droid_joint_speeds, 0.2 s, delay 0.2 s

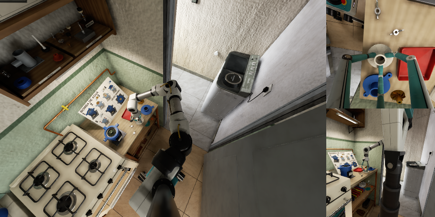R joints 78 52 -110 88 -98 61 -129, 493 -271 832, 0 0 -100, 98 -21 0, 31, tips 0 -22 198, 17 10 198, -20 12 199. Torso joints 481. Base. Camera 17 -60 1986, 28 -36 -89, -78 -62 0

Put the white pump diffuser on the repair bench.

[-0.02, -0.02, 0.00, -0.02, -0.01, -0.02, 0.00, 0.91, 0.000, 0.000, 0.000, 0.000, 0.000, 0.000, 0.000, 0.000, 0.000, 0.000, 0.000, 0.000, 0.00]
